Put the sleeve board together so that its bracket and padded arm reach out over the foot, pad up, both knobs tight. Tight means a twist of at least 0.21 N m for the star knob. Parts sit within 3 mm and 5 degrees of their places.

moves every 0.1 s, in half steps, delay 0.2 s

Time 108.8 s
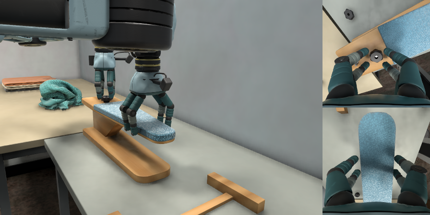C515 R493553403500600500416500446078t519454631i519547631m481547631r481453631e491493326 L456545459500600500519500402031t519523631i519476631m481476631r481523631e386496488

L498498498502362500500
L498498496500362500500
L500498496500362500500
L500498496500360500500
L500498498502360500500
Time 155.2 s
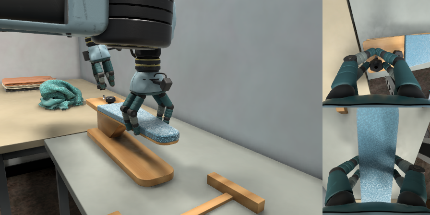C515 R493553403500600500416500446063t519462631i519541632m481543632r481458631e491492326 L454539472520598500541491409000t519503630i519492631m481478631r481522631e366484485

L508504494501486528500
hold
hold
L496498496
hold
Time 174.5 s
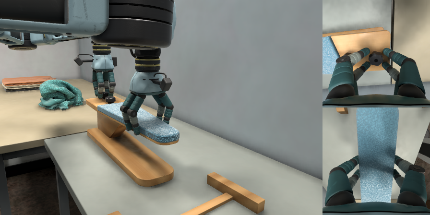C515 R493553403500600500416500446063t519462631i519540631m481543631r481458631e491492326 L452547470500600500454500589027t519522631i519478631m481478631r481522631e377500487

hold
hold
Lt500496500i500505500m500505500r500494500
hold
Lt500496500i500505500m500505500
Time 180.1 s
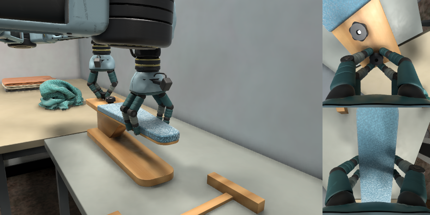C515 R493553403500600500416500446063t519462631i519540631m481543631r481458631e491492326 L452547470501600500400501498013t519514630i519485631m481490630r481510631e377498487

L496490494t499509500i500493499m500487500r500513500
L496484494500490500500t499512501i500490500m500484501r500517500
L498482496500476500500t500504501i500495501m500492501r500510501
L498486498500446500500m500497501r500504501
L500490498500410500500t500498500r500499500
L498496498500380500500m500501500
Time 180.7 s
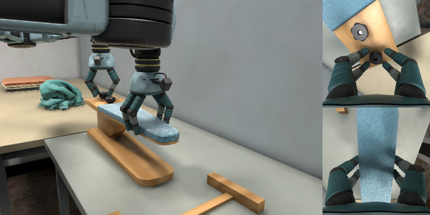C515 R493553403500600500416501446063t519462631i519540631m481543631r481458631e491492326 L452545470501600500400501493033t519525631i519477631m481476631r481524631e377498487

L498498498500366500500r500499500
L498498498500360500500
L498498498500358500500
L498498498500358500500
L498498498500358500500
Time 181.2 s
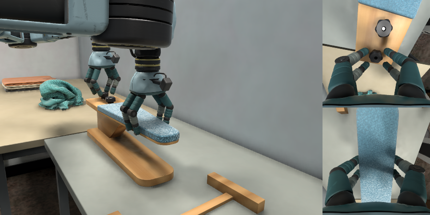C515 R493553403500600500416501446063t519462631i519540631m481543631r481458631e491492326 L452544470500600500436500423031t519524631i519476631m481476631r481524631e377498487

L498498498500360500500
L498500498500358500500
L498500498500358500500
L498500498500358498500
L498498498500360498500
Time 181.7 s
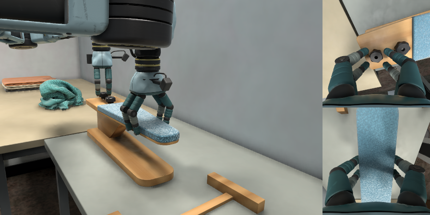C515 R493553403500600500416500446063t519462631i519540631m481543631r481458631e491492326 L452544470500600500533500406031t519524631i519476631m481476631r481524631e378499487

L498498498500360500500
L498498498500358500500
L498498498500358500500
L498498498500358500500
L498498498500358500500
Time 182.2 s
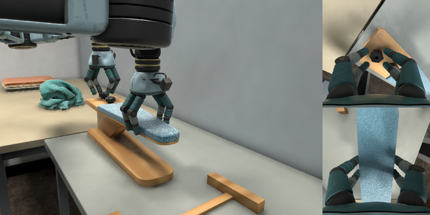C515 R493553403500600500416501446063t519462631i519540631m481543631r481458631e491492326 L452544470500600500598500480031t519524631i519476631m481476631r481524631e377499487

L498498498500358500500
L498500498500360500500
L500500498500360500500
L500498498498360500500
L500498498498358500500e504498500
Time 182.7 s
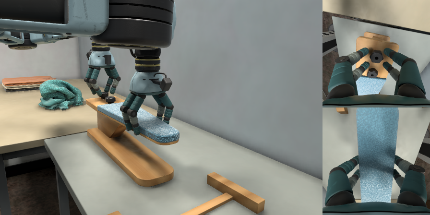C515 R493553403500600500416500446063t519462631i519540631m481543631r481458631e491492326 L451544470500600500567499574031t519524631i519476631m481476631r481524631e377499487

L498498498498358500500
L498500498500374500500t500498499i500504499m500503499r500497499
L498504498500404500500t500493498i500511497m500510497r500489497
L498508498500438500500t500498500i500505499m500504499r500496499
L498514498t500494499i500511497m500510497r500490497
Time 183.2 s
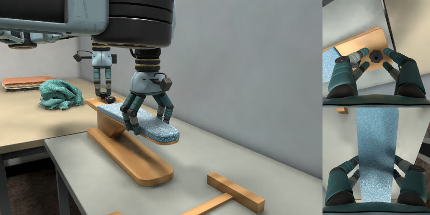C515 R493553403500600500416501446063t519462631i519540631m481543631r481458631e491492326 L452544470500600500473500596030t519523631i519477631m481476631r481524631e377499487

L498514498t500502501i500496501m500497501r500504501
Lm500496502r500504502
Li500493502
Lr500503501
hold
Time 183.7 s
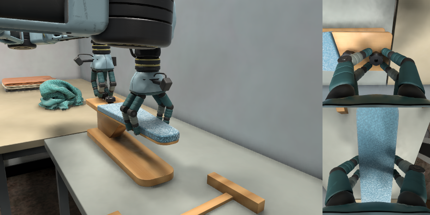C515 R493553403500600500416500446063t519462631i519540631m481543631r481458631e491492326 L452547470500600500448500585021t519520630i519482630m481482630r481518630e377499487

hold
Lt500496500i500505500m500505500r500495500
Lr500495500
Lt500496500i500505500m500505500r500495500
Lt500496500i500505500m500505500r500495500
Lt500496500i500505500m500505500r500495500
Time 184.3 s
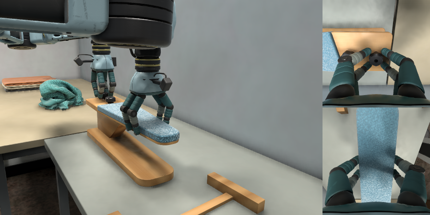C515 R493553403500600500416500446063t519462631i519540631m481543631r481458631e491492326 L452547470500600500448500585019t519518631i519483631m481483631r481517631e377499487

Lt500496500i500505500m500505500r500495500
Lt500496500i500505500m500500499r500499500
Li500500499
L498500498500506500500t500495498i500509496m500511496r500490496
L498500498500516500500t500491495i500517492m500519492r500482492
L498500496500544500500t500491495i500518492m500519492r500482492
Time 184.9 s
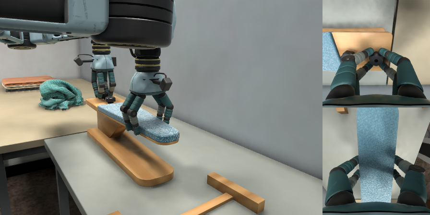C515 R493553403500600500416501446063t519462631i519540631m481543631r481458631e491492326 L452547470500600500448500585010t519513631i519487632m481485631r481514632e377499487

L498500498500582500500m500517493
L498498498502612500500r500482492
L498498498502628500500t499492497m500517493r500481491
L498498498502634500500t499491496i500518491m500518492r500480490
L498498498500636500500t499489495i500520489m500519490r500478488
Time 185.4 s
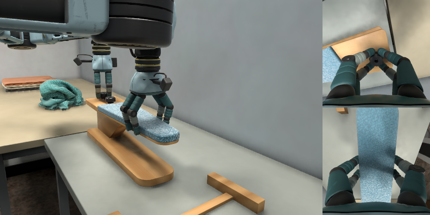C515 R493553403500600500416501446063t519462631i519540631m481543631r481458631e491492326 L452547470500600500485500599004t519510629i519490630m481490630r481512631e377499487

L498498498500636500500i500521489m500520490r500477488
L498498498500634500500
L498498498502634500500t499489495
L498498498502636498500
L498498498502636498500
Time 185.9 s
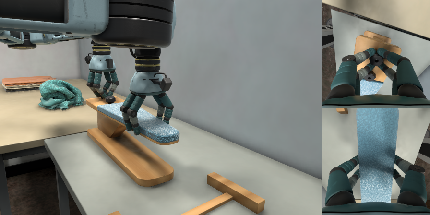C515 R493553403500600500416500446063t519462631i519540631m481543631r481458631e491492326 L452547470500600500574500568003t519510629i519491630m481491630r481511630e377499487

L498498498500636500500
L498498498500636500500
L498498498500636500500
L498498496500634498500
L498498496502634498500
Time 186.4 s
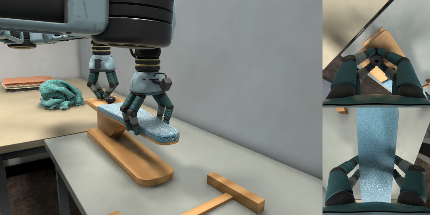C515 R493553403500600500416500446063t519462631i519540631m481543631r481458631e491492326 L452547470500600500597500476003t520510629i519491630m481491630r481511630e377499487

L498498496502636500500
L498498496502636500500
L498498496500636500500
L498498496500636500500
L496498496500636500500
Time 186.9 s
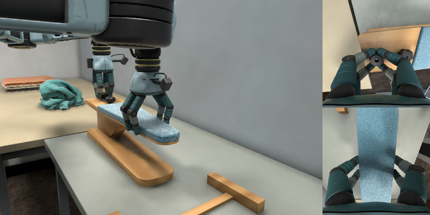C515 R493553403500600500416500446063t519462631i519540631m481543631r481458631e491492326 L452547470500600500534500406003t520510629i519491630m481491630r481510630e377498487

L496498496500636500500
L496498496500636500500
L496498496500636500500
L496498496500634500500
L496498496500634500500
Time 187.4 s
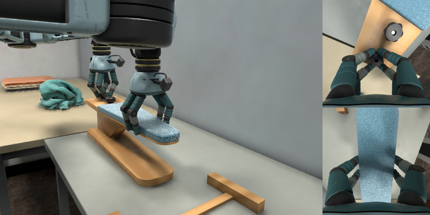C515 R493553403500600500416500446063t519462631i519540631m481543631r481458631e491492326 L452547470500600500440500420003t520509629i519491630m481491630r481510630e377498487

L496498496500612500500
L496498496500570500500
hold
hold
hold
